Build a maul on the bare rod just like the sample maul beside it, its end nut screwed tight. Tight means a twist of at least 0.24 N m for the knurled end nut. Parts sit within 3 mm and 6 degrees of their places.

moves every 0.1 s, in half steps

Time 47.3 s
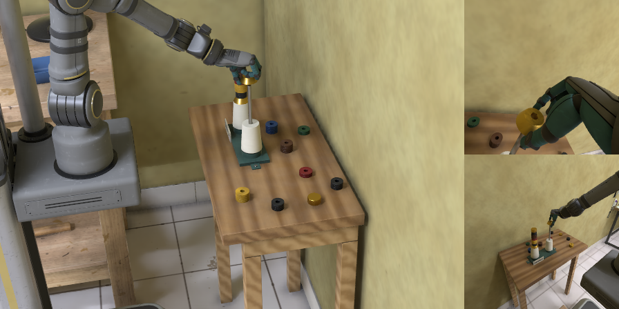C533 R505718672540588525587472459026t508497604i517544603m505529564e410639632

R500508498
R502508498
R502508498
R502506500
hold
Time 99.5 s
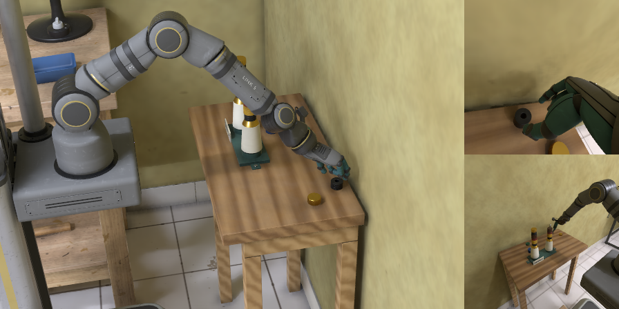C533 R550764633521593531583500444028t513511604i513567605m506536562e459670637

hold
R500500500
R500502500
R502512504
R506524508
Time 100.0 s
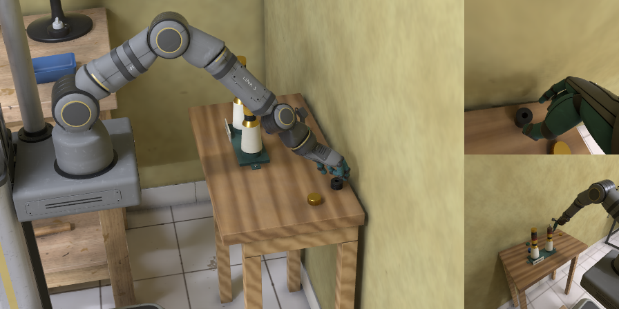C533 R550765633521593531583500444028t513511604i513567605m506536562e459670638

R507536512
R509540513
R507534512
R506524508
R502512504
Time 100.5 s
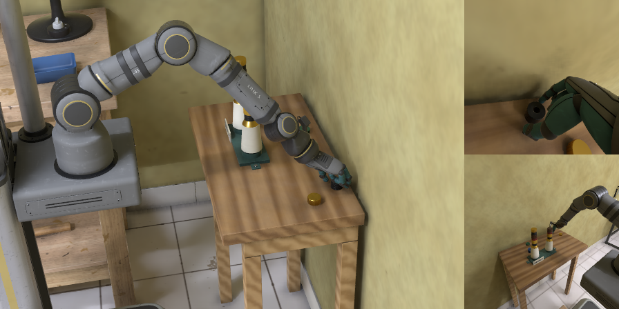C533 R552773636520593531583500444028t513511604i513567605m506536562e462677641

hold
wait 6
Rt500505500i500495500
hold
Rt500505500
Rt500504500i500496500
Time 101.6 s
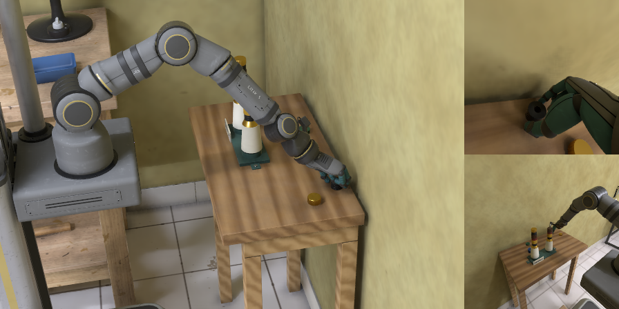C533 R552773636521593531583500444021t513516604i513562605m506536562e462677642

Rt499504500i499496500
Rt499504500i499496500
Rt500504500i500496500
Rt500501500i500498500
Rt501505499i501495499m500500499
